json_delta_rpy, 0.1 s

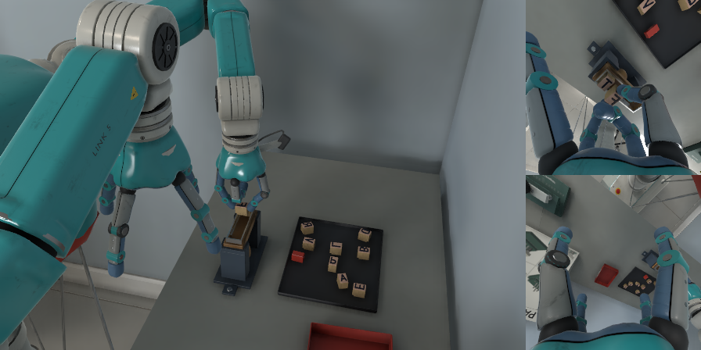R 349 66 323, 0 0 -100, 0 100 0, 126, tips 0 -73 123, 72 0 123, 0 72 123, -72 0 123. L 297 358 123, 0 0 -100, 98 21 0, 18, tips 0 16 123, 99 0 106, 0 -15 124, 17 0 87. Camera 644 -274 704, -35 73 -58, 90 44 0

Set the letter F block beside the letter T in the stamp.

{"left": {"position": {"x": 0.4, "y": 0.0, "z": -2.6}, "grip": 0.02}}
